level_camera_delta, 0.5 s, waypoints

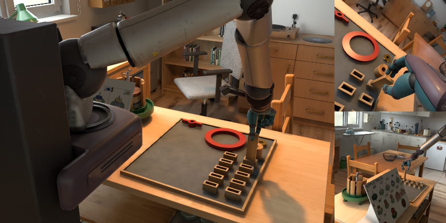R 289 520 974, 0 100 0, 44 0 90, 25, tips 15 27 125, 24 67 125, 7 66 125, -10 40 66, -21 39 59. Base. Camera 651, 0 41 91, 100 -1 0

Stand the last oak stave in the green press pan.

R500502500500500500489t500507500i500495500m500496500r500500500l500500500 B500500500
